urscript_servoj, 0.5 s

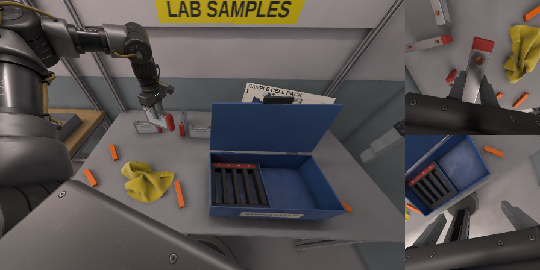R joints 152 39 -114 126 -77 48 173, 373 -264 1207, 0 0 -100, 0 -100 0, 110. L joints 126 48 -127 102 -76 21 -136, 508 403 1028, 0 0 -100, -100 9 0, 27. Torso joints 721. Base. Head 22 47. Camera 125 32 1417, 63 25 -73, 37 -93 0
servoj([2.6554, 0.6766, -1.9814, 2.1980, -1.3509, 0.8427, 3.0114]) # right
rq_move(0) # right
servoj([2.1921, 0.8314, -2.2152, 1.7819, -1.3303, 0.3644, -2.3721]) # left
rq_move(193) # left
set_torso([0.721])
set_base([0.000, 0.000, 0.0000])
set_head([0.3816, 0.8189])

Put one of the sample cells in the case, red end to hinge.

servoj([2.6554, 0.6783, -1.9824, 2.1979, -1.3515, 0.8420, 3.0094]) # right
servoj([2.2208, 0.7611, -2.1054, 2.2062, -1.2499, 0.3303, -1.2040]) # left
rq_move(226) # left
set_base([0.000, 0.000, -0.0001])
